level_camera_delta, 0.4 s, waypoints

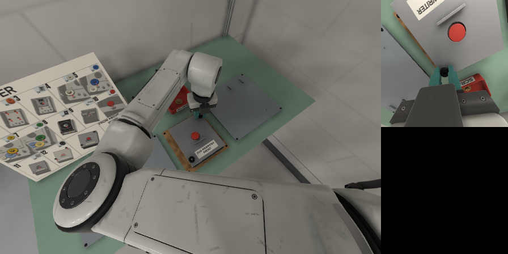R 39 483 290, -1 100 1, -97 0 -23, 21. Base. Head -34 64. Camera 540, 0 90 44, 100 0 0

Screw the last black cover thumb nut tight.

R500500500500500500512 B500500500
